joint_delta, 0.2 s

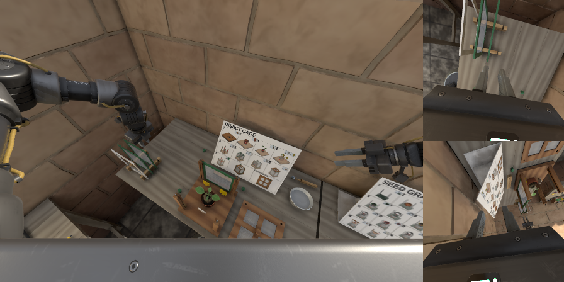R joints 70 95 -84 106 -44 31 -131, 407 -489 363, 35 62 -70, -87 50 1, 38. L joints 102 33 -127 100 -65 -6 -145, 548 330 278, 12 18 -98, 86 -50 1, 22. Torso joints 940. Base. Head 0 52. Camera 125 -1 829, 62 0 -79, 0 -100 0

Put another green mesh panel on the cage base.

R500499499499501500500500 L473532496450499443431500 B500500500
